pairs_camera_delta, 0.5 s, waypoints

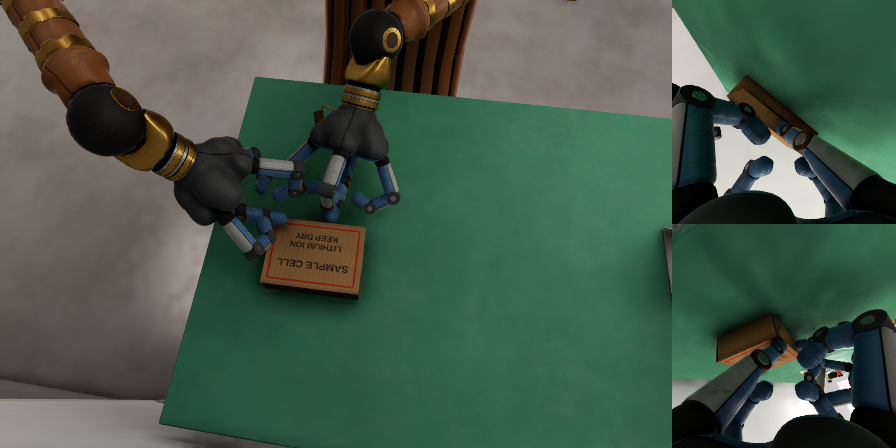R -90 -15 700, 62 37 69, 77 -43 -47, 23, tips 0 -8 183, 34 0 133, 0 35 132, -34 0 132. L -7 -15 732, -24 93 27, 21 -23 95, 12, tips 0 -2 178, 35 0 132, 0 -34 132, -34 0 132. Base. Camera 708, -3 -38 -93

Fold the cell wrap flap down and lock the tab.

R: position x=-1 y=+1 z=+1 rotation rx=+0.0 ry=-0.1 rz=+0.1 grip=-3 thumb thumb_x=+0 thumb_y=+2 thumb_z=+0 index index_x=+0 index_y=+0 index_z=+0 middle middle_x=+0 middle_y=+0 middle_z=+0 ring ring_x=+0 ring_y=+0 ring_z=+1 | L: position x=+0 y=-3 z=+1 rotation rx=-0.1 ry=+0.1 rz=-0.2 grip=+3 thumb thumb_x=+0 thumb_y=+4 thumb_z=+1 index index_x=+0 index_y=+0 index_z=+0 middle middle_x=+0 middle_y=+0 middle_z=+0 ring ring_x=+0 ring_y=+0 ring_z=+0 | base forward=+0 left=+0 turn_left=+0.0
